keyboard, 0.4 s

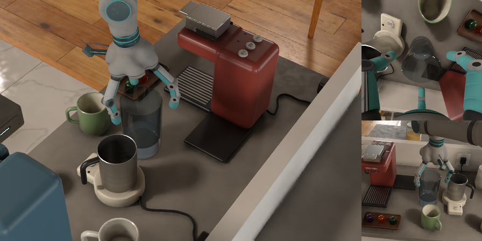R -67 1024 1034, 15 99 -3, 69 -8 72, 140, tips 0 -80 179, 69 39 179, -69 40 179. Camera 1196, 2 73 69, 100 -3 0

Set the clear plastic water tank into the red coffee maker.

> a1 f29
